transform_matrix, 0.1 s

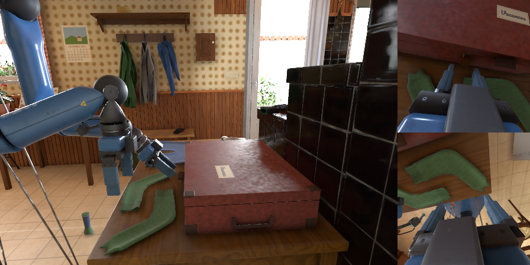R 456 -63 137, 0 0 -100, 0 -100 0, 94. L 557 132 77, 71 5 -70, 7 -100 0, 45. Base. Camera 661 -579 388, -1 97 -24, 100 0 -2
right matrix: 1.000 0.000 0.000 0.456 0.000 -1.000 0.000 -0.063 0.000 0.000 -1.000 0.137; gripper: 0.094
left matrix: 0.703 0.072 0.708 0.557 0.054 -0.997 0.048 0.132 0.709 0.005 -0.705 0.077; gripper: 0.045
base: 0.000 0.000 0.000

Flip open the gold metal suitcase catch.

right matrix: 1.000 0.000 0.000 0.456 0.000 -1.000 0.000 -0.063 0.000 0.000 -1.000 0.138
left matrix: 0.703 0.071 0.707 0.560 0.054 -0.997 0.047 0.132 0.709 0.005 -0.705 0.072
